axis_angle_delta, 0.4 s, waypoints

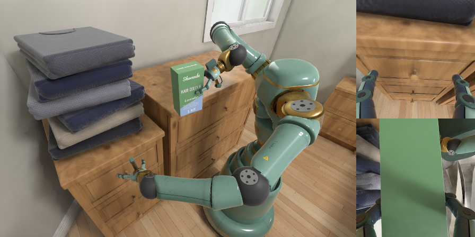R 390 103 511, 75 44 -50, -50 86 0, 48, tips 0 -31 96, 0 27 97. L 590 245 244, 62 -61 -50, -71 -71 -1, 83, tips 0 50 96, 0 -49 97. Camera 400 578 762, 6 -78 -63, -100 -9 3

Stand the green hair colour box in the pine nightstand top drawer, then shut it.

right position: 0.3 -0.1 -6.6; rotation: -0.11 0.08 -0.99 0.5; gripper: 3.3; thumb: 0.0 3.0 -0.9; index: 0.0 -4.1 -2.0
left position: -0.1 0.0 -6.8; rotation: 0.18 0.96 -0.21 0.5
